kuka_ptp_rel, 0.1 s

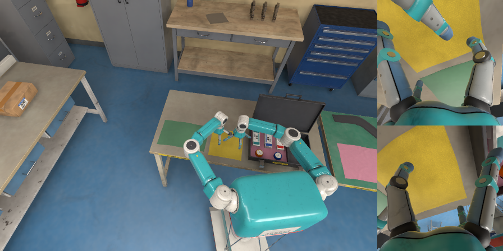R joints 94 11 -69 61 86 -93 -114, 498 44 84, 0 0 -100, -100 -3 0, 123, tips 0 -68 123, 94 0 110, 0 68 124, -95 0 110. L joints 83 43 -66 80 -92 93 -125, 544 179 85, 0 0 -100, -100 -3 0, 122, tips 0 68 123, 96 0 108, 0 -68 123, -96 0 109. Torso joints 357. Base. Camera -241 480 1360, 57 -7 -82, -11 -99 1

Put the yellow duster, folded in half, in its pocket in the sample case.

R: PTP_REL {A1 -0.61, A2 -0.03, A3 -0.73, A4 0.06, A5 -0.01, A6 1.06, A7 0.20}
R: GRIP(103.4)
R: SET_thumb({thumb_x 0.0, thumb_y 1.7, thumb_z 0.2})
R: SET_middle({middle_x 0.0, middle_y -3.2, middle_z 0.3})
L: PTP_REL {A1 -0.78, A2 -0.11, A3 -0.36, A4 0.12, A5 -0.56, A6 -0.83, A7 -0.27}
L: GRIP(102.8)
L: SET_thumb({thumb_x 0.0, thumb_y -2.0, thumb_z 0.2})
L: SET_middle({middle_x 0.0, middle_y 2.8, middle_z 0.3})
